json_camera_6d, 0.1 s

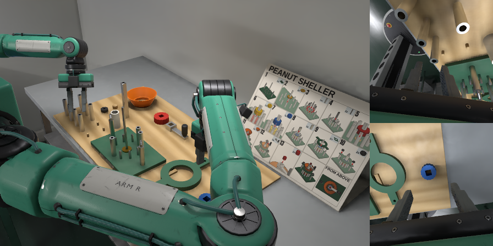R 66 114 881, -1 84 54, 62 43 -65, 70. L -377 -51 1213, 1 99 12, 100 -2 5, 33. Camera 723, 1 -84 -54
{"right": {"position": [0.066, 0.114, 0.881], "rotation": [0.784, -0.327, 0.527, 0.620, 0.433, -0.654], "gripper": 0.070}, "left": {"position": [-0.377, -0.051, 1.213], "rotation": [-0.048, -0.118, 0.992, 0.999, -0.017, 0.047], "gripper": 0.033}}

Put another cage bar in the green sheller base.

{"right": {"position": [0.066, 0.114, 0.881], "rotation": [0.784, -0.327, 0.527, 0.620, 0.433, -0.654], "gripper": 0.070}, "left": {"position": [-0.375, -0.044, 1.217], "rotation": [-0.049, -0.120, 0.992, 0.999, -0.017, 0.047], "gripper": 0.033}}
